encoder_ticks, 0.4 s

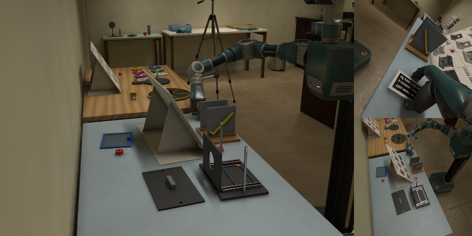R joints 89 54 -103 80 129 -63 -77, 556 -209 18, 1 1 -100, 2 100 1, 53, tips 15 12 124, 24 80 126, 6 80 125, -10 40 62, -21 40 56. Torso joints 580. Base. Camera 786 1408 575, -6 -94 -33, -100 8 -2
3057,2662,879,2955,3515,1336,1169,53,15,12,124,24,80,126,6,80,125,-10,40,62,-21,40,56,580,0,0,2048

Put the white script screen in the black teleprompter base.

3099,2667,857,2965,3531,1323,1180,38,16,32,121,23,69,124,6,70,123,-9,41,57,-21,41,52,578,0,0,2048
